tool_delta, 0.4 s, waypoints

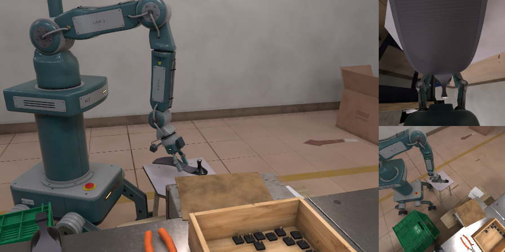R -14 559 991, 43 88 -18, 39 0 92, 40. Base. Camera 1115, 1 37 93, 100 -2 0

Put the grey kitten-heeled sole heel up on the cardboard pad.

R388460393501500497491 B500500500
